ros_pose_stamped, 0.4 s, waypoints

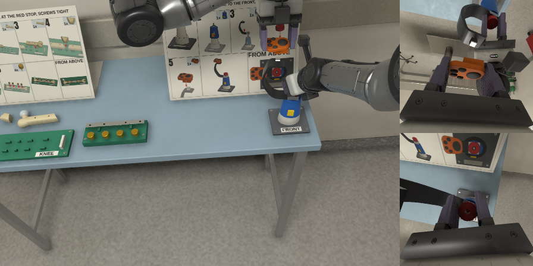R 142 -100 946, 61 22 -77, 34 -94 1, 30. L 135 -42 1099, -34 -1 -94, 3 -100 0, 55. Camera -539 96 1637, 61 7 -79, 1 -100 -8
right_pose: {position: {x: 0.1419, y: -0.0996, z: 0.9459}, orientation: {x: -0.925, y: -0.164, z: -0.337, w: 0.057}}
right_gripper: {position: 0.0301}
left_pose: {position: {x: 0.1351, y: -0.0418, z: 1.0990}, orientation: {x: 0.985, y: 0.015, z: -0.172, w: 0.002}}
left_gripper: {position: 0.0548}

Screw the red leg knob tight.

right_pose: {position: {x: 0.1421, y: -0.0984, z: 0.9459}, orientation: {x: -0.926, y: -0.165, z: -0.335, w: 0.062}}
right_gripper: {position: 0.0461}
left_pose: {position: {x: 0.1350, y: -0.0419, z: 1.0991}, orientation: {x: 0.985, y: 0.015, z: -0.172, w: 0.002}}
left_gripper: {position: 0.0448}
